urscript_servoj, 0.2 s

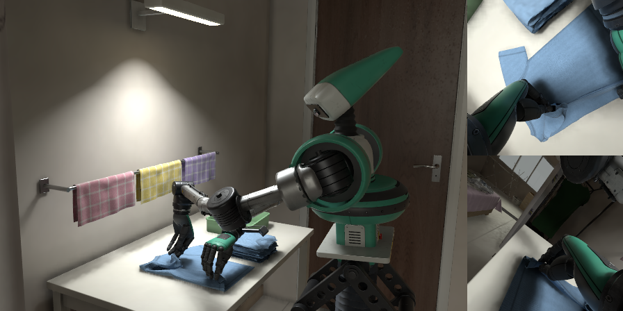R joints 55 28 -84 99 85 -22 -36, 368 151 857, 5 45 -89, 8 89 45, 0, tips 14 41 124, 22 52 126, 2 48 126, -12 47 121, -28 48 109. L joints 67 6 -64 54 50 -95 -54, 548 80 869, 6 69 -72, 7 72 69, 0, tips 13 -51 123, 22 -46 124, 0 -53 128, -13 -47 122, -28 -49 109. Torso joints 295. Base. Camera -149 1234 1414, 39 -91 -15, -92 -40 1
servoj([0.9520, 0.4836, -1.4745, 1.7268, 1.4750, -0.3823, -0.6236]) # right
rq_move(255) # right
set_thumb([0.014, 0.041, 0.124]) # right
set_index([0.022, 0.052, 0.126]) # right
set_middle([0.002, 0.048, 0.126]) # right
set_ring([-0.012, 0.047, 0.121]) # right
set_little([-0.028, 0.048, 0.109]) # right
servoj([1.1732, 0.0962, -1.1245, 0.9427, 0.8754, -1.6569, -0.9363]) # left
rq_move(255) # left
set_thumb([0.013, -0.051, 0.123]) # left
set_index([0.022, -0.046, 0.124]) # left
set_middle([0.000, -0.053, 0.128]) # left
set_ring([-0.013, -0.047, 0.122]) # left
set_little([-0.028, -0.049, 0.109]) # left
set_torso([0.295])
set_base([0.000, 0.000, 0.0000])

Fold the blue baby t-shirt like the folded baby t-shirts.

servoj([0.9205, 0.4909, -1.4558, 1.7145, 1.5652, -0.3666, -0.7344]) # right
set_thumb([0.021, 0.080, 0.102]) # right
set_index([0.018, 0.027, 0.114]) # right
set_middle([0.005, 0.036, 0.119]) # right
servoj([1.1770, 0.0543, -1.1491, 0.8796, 0.8506, -1.6442, -0.9365]) # left
set_thumb([0.021, -0.085, 0.102]) # left
set_index([0.018, -0.026, 0.114]) # left
set_middle([0.006, -0.036, 0.119]) # left
set_base([0.000, 0.000, -0.0001])
